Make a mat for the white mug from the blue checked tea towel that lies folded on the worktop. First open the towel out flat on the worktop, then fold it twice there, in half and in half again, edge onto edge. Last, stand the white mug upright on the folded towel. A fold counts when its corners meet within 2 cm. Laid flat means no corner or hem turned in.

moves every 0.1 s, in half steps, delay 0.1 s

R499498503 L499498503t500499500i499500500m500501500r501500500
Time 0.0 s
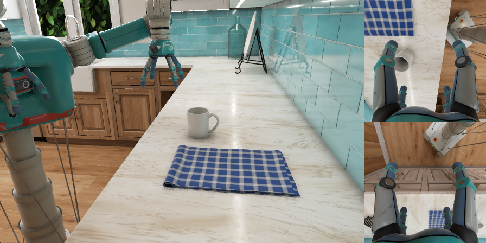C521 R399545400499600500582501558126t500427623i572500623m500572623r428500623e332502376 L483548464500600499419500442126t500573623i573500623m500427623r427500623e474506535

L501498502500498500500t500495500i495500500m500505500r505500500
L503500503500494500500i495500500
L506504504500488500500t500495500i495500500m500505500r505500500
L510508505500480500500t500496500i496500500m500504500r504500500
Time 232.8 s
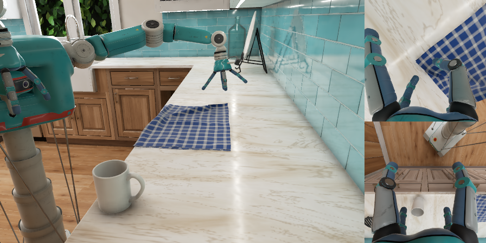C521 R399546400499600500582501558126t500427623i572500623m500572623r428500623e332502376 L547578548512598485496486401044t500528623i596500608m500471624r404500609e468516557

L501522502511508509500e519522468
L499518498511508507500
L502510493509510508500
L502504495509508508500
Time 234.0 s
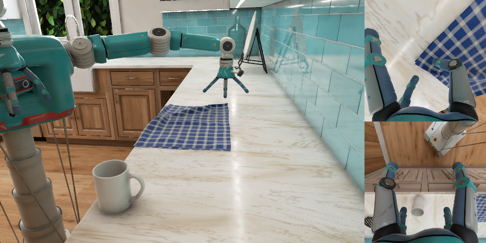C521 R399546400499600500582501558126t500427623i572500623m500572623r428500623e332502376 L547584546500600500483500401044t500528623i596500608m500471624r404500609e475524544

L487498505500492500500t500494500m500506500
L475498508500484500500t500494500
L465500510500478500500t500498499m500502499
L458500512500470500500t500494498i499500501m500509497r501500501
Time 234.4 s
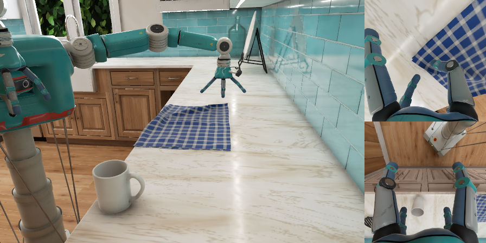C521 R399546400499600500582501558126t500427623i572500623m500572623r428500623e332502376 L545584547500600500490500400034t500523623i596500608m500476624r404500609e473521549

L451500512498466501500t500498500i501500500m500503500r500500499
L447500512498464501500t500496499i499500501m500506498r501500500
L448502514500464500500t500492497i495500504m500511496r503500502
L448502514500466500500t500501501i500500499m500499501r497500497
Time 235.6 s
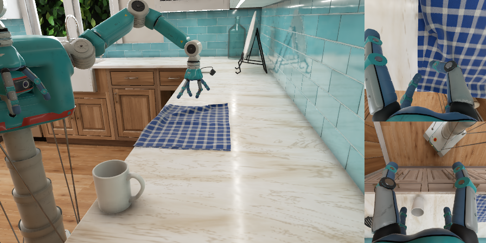C521 R399545400499600500582501558126t500427623i572500623m500572623r428500623e332502376 L510586554500600500567500425028t500521623i595500609m500480623r407500612e451495567

L447500512500464500500
L449500511500466500500
L450502513500466500500
L450502513500464500500
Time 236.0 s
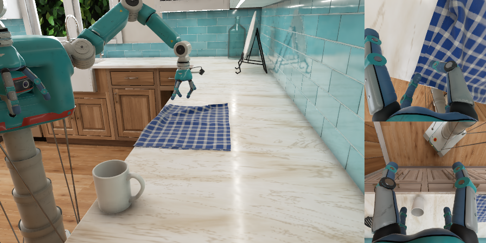C521 R399545400499600500582501558126t500427623i572500623m500572623r428500623e332502376 L499587557500600500584500446028t500521623i596500609m500479623r407500612e444489568

L449502511500464500500
L450502513501466502500
L451500512501468502500
L463500509500476500500
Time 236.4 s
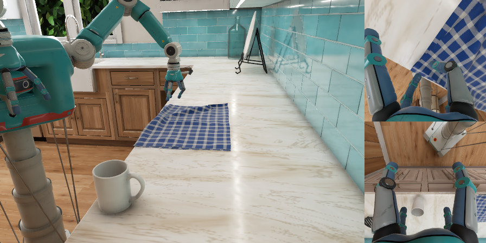C521 R399546400499600500582501558126t500427623i572500623m500572623r428500623e332502376 L488588560500600500596500471028t500521623i596500609m500479623r407500612e439483567

L475500507500484500500
L485500505500490500500
L491500503498492501500
L494498502
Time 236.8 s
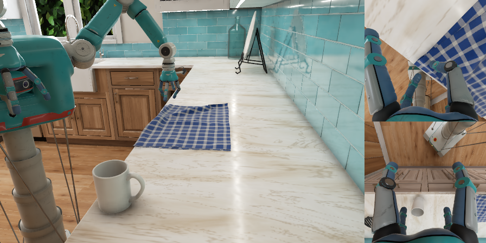C521 R399546400499600500582501558126t500427623i572500623m500572623r428500623e332502376 L483589561500600500598500482028t500521623i596500609m500479623r407500612e436480566

L496496501500500500500
hold
L500498500
hold
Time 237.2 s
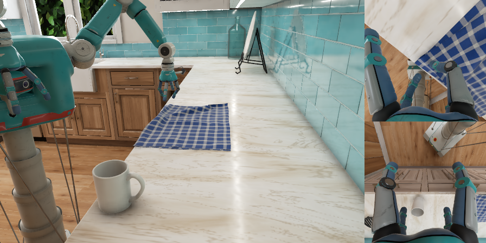C521 R399546400499600500582501558126t500427623i572500623m500572623r428500623e332502376 L482589561500600500599500483028t500521623i596500609m500479623r407500612e436480566

hold
hold
L500500500
hold
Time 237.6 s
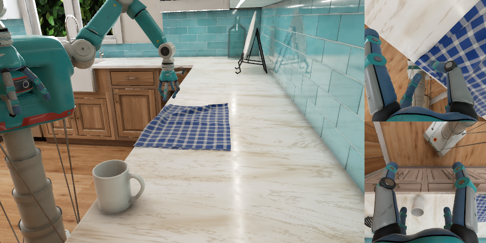C521 R399545400499600500582501558126t500427623i572500623m500572623r428500623e332502376 L482589561500600500599500483028t500521623i596500609m500479623r407500612e436480566

hold
hold
L497514503
L496532506
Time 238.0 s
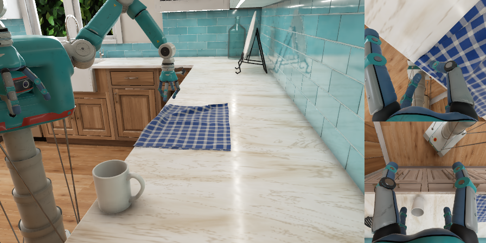C521 R399545400499600500582501558126t500427623i572500623m500572623r428500623e332502376 L482589561500600500599500483028t500521623i596500609m500479623r407500612e436480566

L497534503
L497528503
L498522501
L498518501
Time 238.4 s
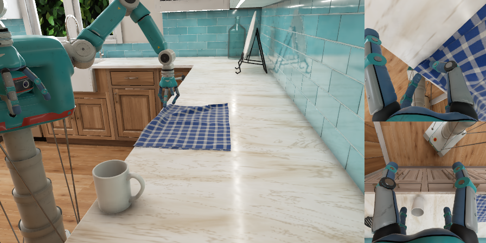C521 R399546400499600500582501558126t500427623i572500623m500572623r428500623e332502376 L482596561500600500599500483028t500521623i596500609m500479623r407500612e440483566

hold
hold
L500498500
Lt500495500m500505500
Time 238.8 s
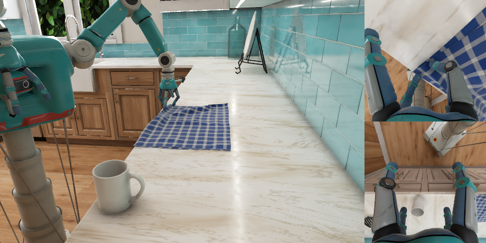C521 R399545400499600500582501558126t500427623i572500623m500572623r428500623e332502376 L482599561500600500599500483028t500521623i596500609m500479623r407500612e442485566

hold
Lt500495500m500506500
Lt500494500m500506500
Lt500495500m500506500
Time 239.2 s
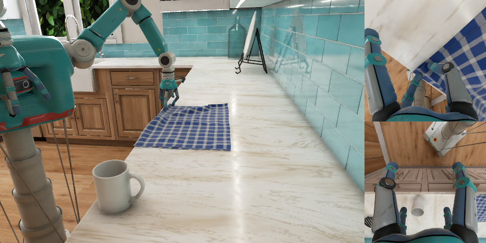C521 R399546400499600500582501558126t500427623i572500623m500572623r428500623e332502376 L482599561500600500599500483018t500516623i596500609m500484624r407500612e442485566

Lt500494500m500506500
Lt500494499m500506499
Lt500494499m500507499
Lt500494500m500506500
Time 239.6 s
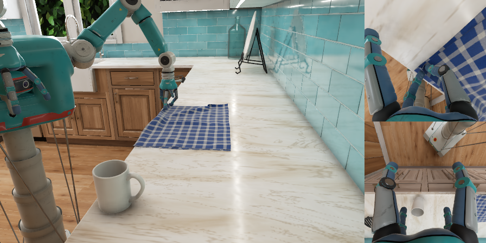C521 R399546400499600500582501558126t500427623i572500623m500572623r428500623e332502376 L482599561500600500599500483005t500508623i596500609m500491624r407500612e442485566

Lm500506500
Lt500495500m500508502
Lt500493499m500509500
Lt500490495m500512493r497500497
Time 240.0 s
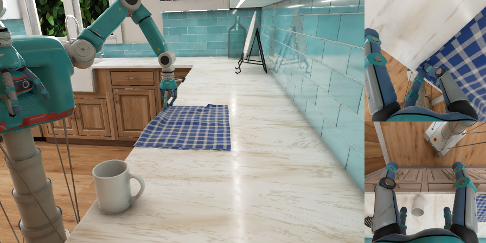C521 R399545400499600500582500558126t500427623i572500623m500572623r428500623e332502376 L482598561500600500599500483000t500508626i596500609m500494627r407500612e442485566

Lt500479487i497500503m500528483r499500499
Lt500471479i495500504m500540470r502500501
Lt500470478i495500504m500542468r504500503
Li495500504r504500503
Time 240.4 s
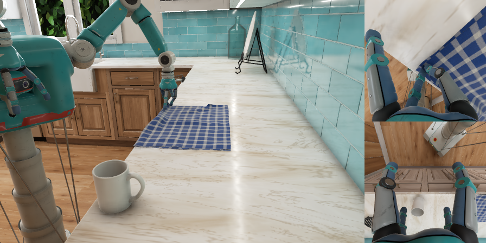C521 R399546400499600500582501558126t500427623i572500623m500572623r428500623e332502376 L482598561500600500599500483000t500507626i593500611m500496627r410500614e442484566

L501502502i495500504m500541467r503500502
Li494500504
Li494500504
Li494500504r499500499
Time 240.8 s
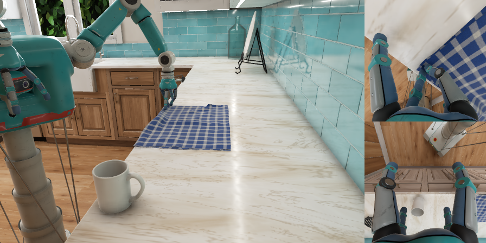C521 R399546400499600500582501558126t500427623i572500623m500572623r428500623e332502376 L482598561500600500599500483000t500507626i587500616m500496627r417500619e442484566

L496502501i494500503
L489500504i494500503
L481496506
L479496507i495500502
